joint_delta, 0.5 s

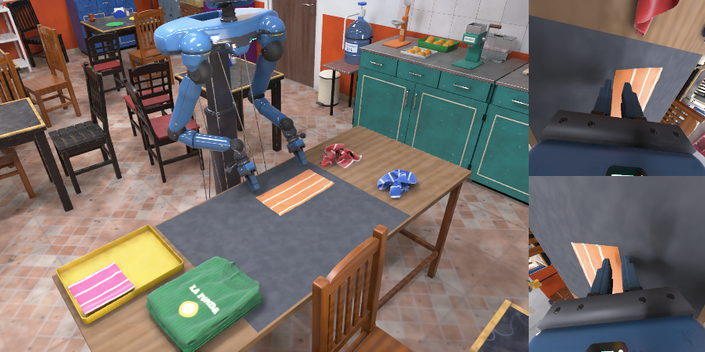R joints -32 -34 123 -21 -59 -52, 334 -138 841, 59 0 -81, -81 0 -59, 20. L joints -9 -37 125 -7 -52 -78, 333 196 841, 59 0 -81, 81 0 59, 20. Torso joints 721. Base. Camera 1606 -1106 1981, -64 52 -56, 65 76 -3

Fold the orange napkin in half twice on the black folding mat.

R496496506499497503500 L496495506497499505500 B500500500
